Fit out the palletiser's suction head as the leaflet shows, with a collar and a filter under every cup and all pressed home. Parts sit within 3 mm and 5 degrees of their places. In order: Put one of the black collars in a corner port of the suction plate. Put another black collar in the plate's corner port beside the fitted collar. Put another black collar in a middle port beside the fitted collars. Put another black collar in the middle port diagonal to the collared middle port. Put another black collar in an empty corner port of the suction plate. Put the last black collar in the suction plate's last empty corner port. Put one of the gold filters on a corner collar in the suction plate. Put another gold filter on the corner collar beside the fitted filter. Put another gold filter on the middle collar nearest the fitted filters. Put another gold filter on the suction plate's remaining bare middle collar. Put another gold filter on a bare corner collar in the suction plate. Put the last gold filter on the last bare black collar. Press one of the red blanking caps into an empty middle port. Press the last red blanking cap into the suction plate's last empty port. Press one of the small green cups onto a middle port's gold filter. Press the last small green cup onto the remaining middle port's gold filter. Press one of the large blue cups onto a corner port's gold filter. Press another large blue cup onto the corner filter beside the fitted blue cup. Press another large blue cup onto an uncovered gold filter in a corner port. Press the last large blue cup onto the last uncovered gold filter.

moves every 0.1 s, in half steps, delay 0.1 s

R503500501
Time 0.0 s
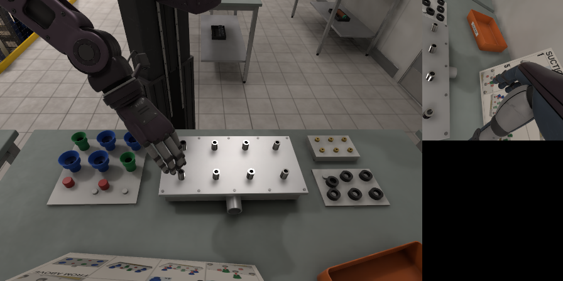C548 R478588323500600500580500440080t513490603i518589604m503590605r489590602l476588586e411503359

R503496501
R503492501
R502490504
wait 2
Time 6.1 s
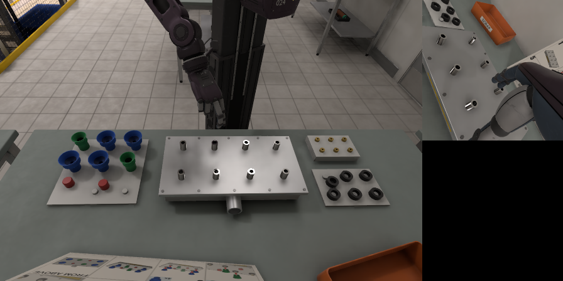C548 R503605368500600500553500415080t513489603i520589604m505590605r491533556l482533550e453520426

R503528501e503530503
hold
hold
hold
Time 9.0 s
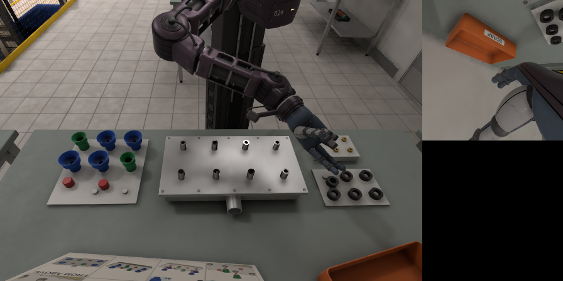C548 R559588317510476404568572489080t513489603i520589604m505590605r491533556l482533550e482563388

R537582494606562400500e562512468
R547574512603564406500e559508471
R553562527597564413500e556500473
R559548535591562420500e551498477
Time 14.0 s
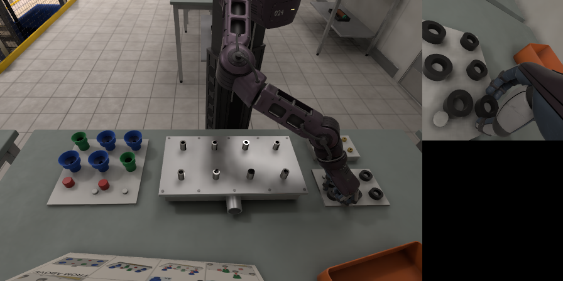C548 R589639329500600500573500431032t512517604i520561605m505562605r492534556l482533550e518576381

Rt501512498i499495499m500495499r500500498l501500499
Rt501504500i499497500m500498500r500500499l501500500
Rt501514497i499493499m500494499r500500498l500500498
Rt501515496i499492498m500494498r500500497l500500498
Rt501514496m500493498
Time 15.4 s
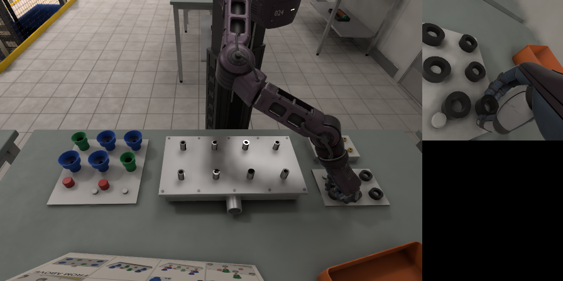C548 R588636329500600500573500431027t512519605i520558606m505559606r492534551l482533546e516574380

R451422504r500500502l501500502
R428424506t501501500
R407434507
R396448507m500499500
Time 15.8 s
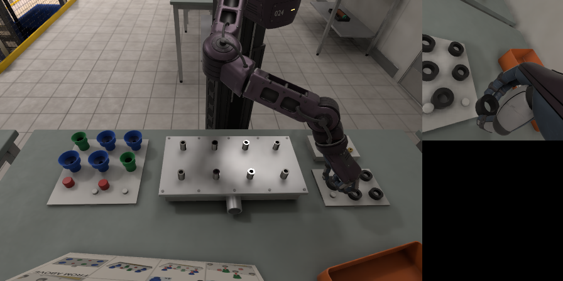C548 R578622330501600500572499431027t512519605i520558606m505559605r492534554l482533549e501566380

R390462508
R387472507r500500501
R385478507
R384482506
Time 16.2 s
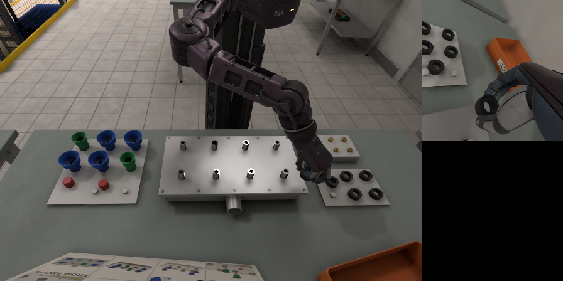C548 R557615331501600500573499431027t513518605i520558606m505559605r492534554l483533549e484560386

R384488506
R382492506t500501499
R382494506
R385496507
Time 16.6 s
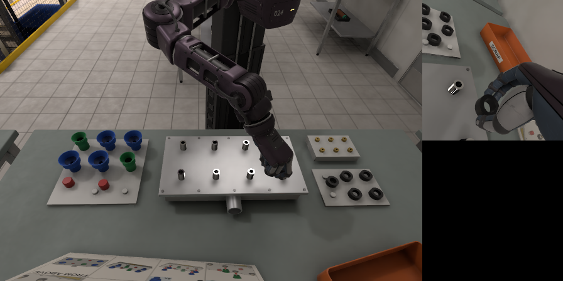C548 R534613331501600500573499431027t513518605i520558606m505559605r492534555l483533549e470554396

R385498507
R384500506t500503500
R382502505t500505500i499498499m500498500r500500499
R384504506r500500498l500500499
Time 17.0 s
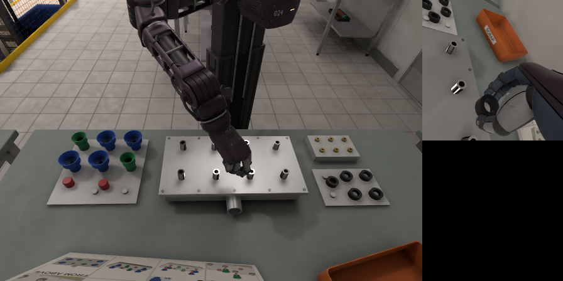C548 R511612332501600500572499431027t513519604i520558606m505559605r492534555l483533549e462548404

R389506506
R399506505t500503500i500499500m500499500
R421504505t500502500
R444502503
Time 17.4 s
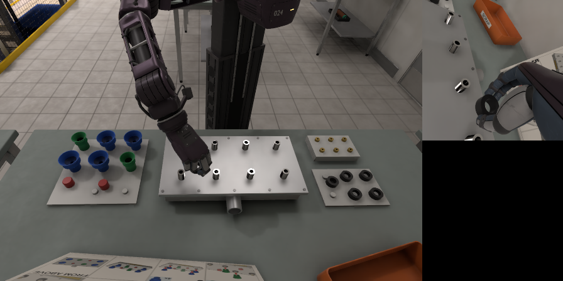C548 R490614333501600500572499431027t513519605i520558605m505559605r492534553l482533548e459545408

R472502501r500500501
R490500502l500500501
Rt500501500i500499500m500500499
hold
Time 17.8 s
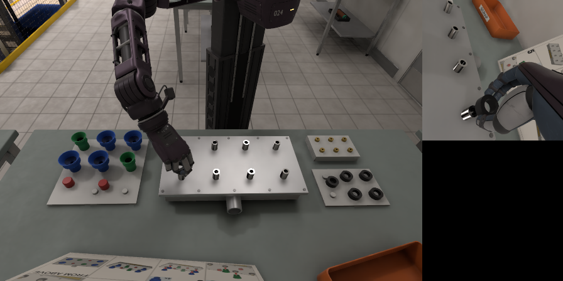C548 R484614333501600500572499431027t513519605i520558606m505559605r492534554l482533548e459544409

R503500501
R503502503m500499500
R505508506r500500501
R506514508
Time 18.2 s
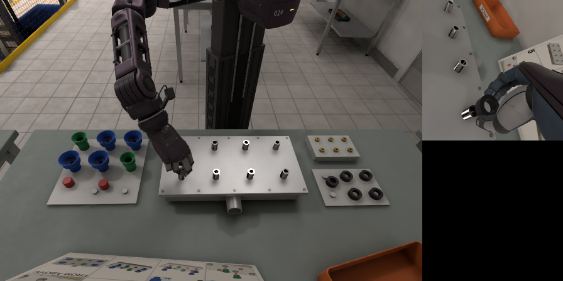C548 R484614334501600500573500431027t513518605i520558606m505559605r492534554l482533549e459544409

R505518506t500502499
R503520503
R503520501
R503524501
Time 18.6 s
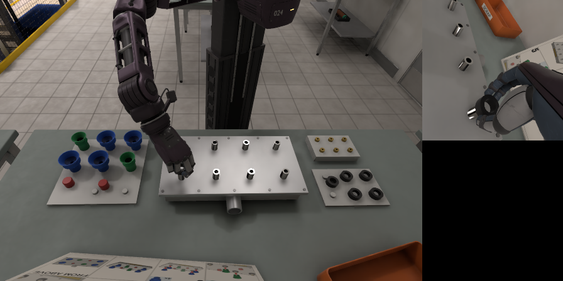C548 R484618335500600500572500431027t513519604i520558606m505559605r492534555l482533549e459545408

R503528503
R503532501
R503534501
R503528501
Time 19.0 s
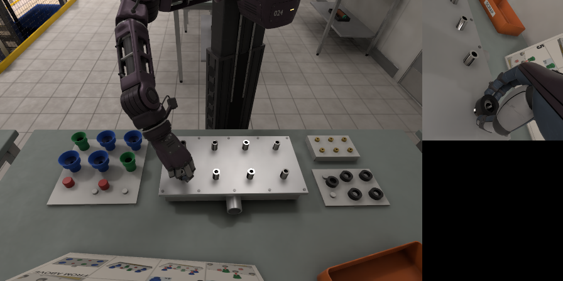C548 R485624334500600500572500431027t513519604i520558606m505559605r492534555l482533549e461548406

R501514502
R501504502
hold
Rt500501500
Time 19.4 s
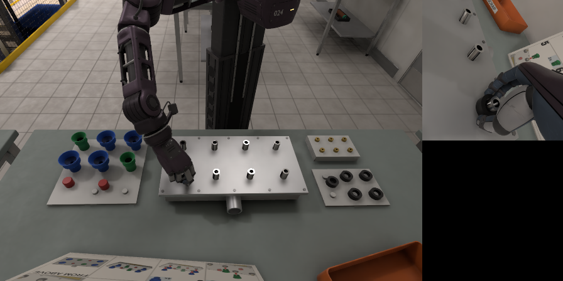C548 R485627335501600500572499431027t513519604i520558606m505559605r492534555l482533549e461549406

hold
R503500501i500499500m500500501
R503498501t500499500i500501500m500501500
Rt500497500i500504500m500503500
Rt500495500i500505500m500505500
Rt500497500m500504500
